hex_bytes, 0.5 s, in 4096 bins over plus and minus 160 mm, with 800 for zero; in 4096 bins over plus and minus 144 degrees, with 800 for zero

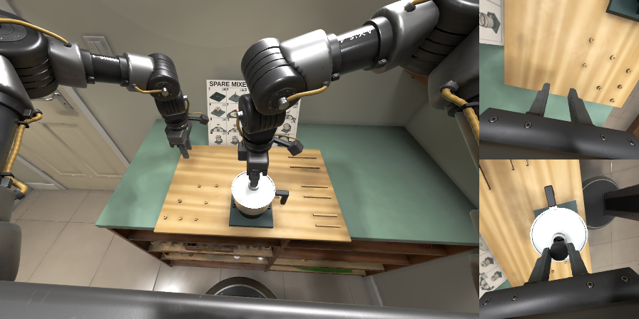R 42 402 287, 1 100 0, -5 0 -100, 30. L -196 476 449, 0 100 0, -4 0 -100, 34. Base. Camera 620, 0 76 65, 100 0 0

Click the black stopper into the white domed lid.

8007FF885800800800FFF800800800800800800B14800800800
